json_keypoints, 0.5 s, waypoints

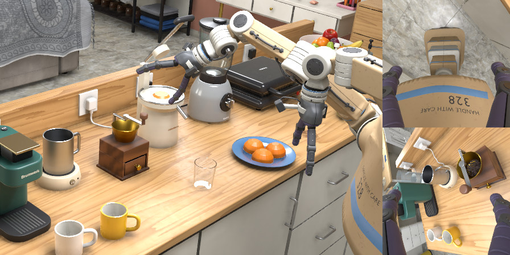R 628 -409 308, 74 -10 -67, -67 -26 -70, 126, tips 0 -74 146, 0 74 147. L 282 -30 309, 0 0 -100, 0 -100 0, 126, tips 0 75 146, 0 -74 147. Camera 702 1307 1009, -10 -90 -43, -99 6 10
{"right": {"points": [540.1, -396.2, 388.8, 677.3, -389.7, 359.2, 579.4, -427.5, 257.6], "thumb": [0.0, -74.5, 146.1], "index": [0.0, 73.7, 146.7]}, "left": {"points": [282.3, -30.5, 429.0, 282.2, -103.2, 308.8, 282.2, 42.9, 309.2], "thumb": [0.0, 74.6, 146.0], "index": [0.0, -74.1, 146.5]}}

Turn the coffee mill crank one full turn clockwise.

{"right": {"points": [568.3, -402.3, 375.4, 706.2, -386.8, 353.0, 618.5, -443.1, 250.6], "thumb": [0.0, -74.4, 146.1], "index": [0.0, 73.6, 146.8]}, "left": {"points": [282.6, -30.5, 428.8, 282.5, -103.4, 308.6, 282.4, 42.7, 308.9]}}
